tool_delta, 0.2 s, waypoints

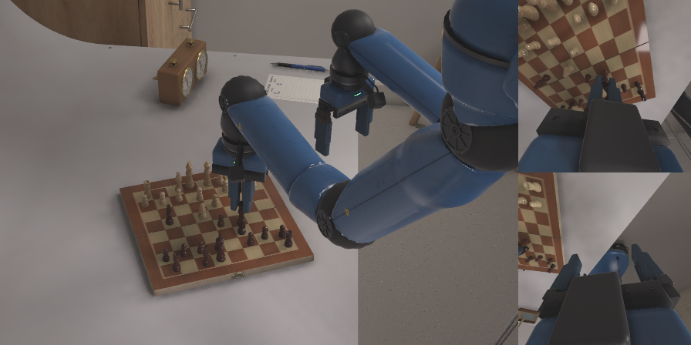R 177 931 1329, 0 100 0, 77 0 64, 94. L -11 992 1206, 0 100 1, 97 0 -26, 12. Camera 1808, 1 61 79, 100 -2 0

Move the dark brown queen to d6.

R500500500 L500499489500500500498
